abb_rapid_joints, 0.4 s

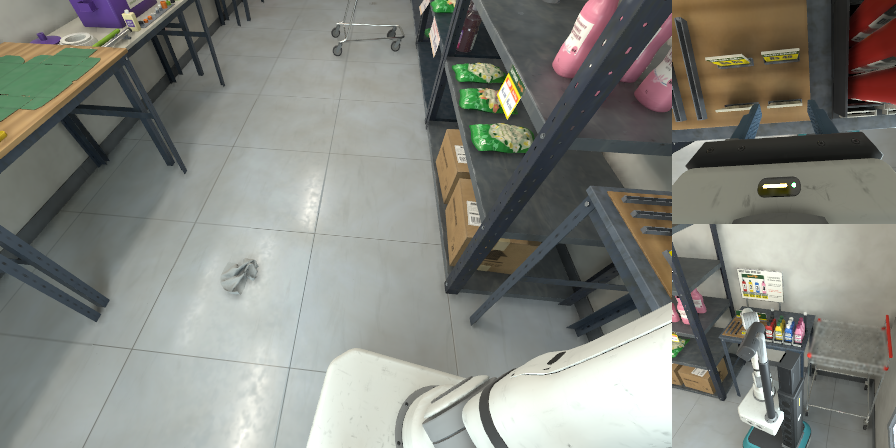R joints 48 13 111 -16 40 44, 378 -411 955, 6 -33 -94, -99 -16 0, 67. Torso joints 389. Base. Camera -5 170 1413, 59 16 -79, 27 -96 0
MoveAbsJ [47.7,12.9,111.0,-16.4,40.4,44.2], vmax, fine, tool0;
g_MoveTo 66.5;
Set_torso [389.3];
Set_base [0.0,0.0,0.0];

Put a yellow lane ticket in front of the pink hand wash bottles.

MoveAbsJ [47.8,14.6,112.8,-17.7,37.1,45.8], vmax, fine, tool0;
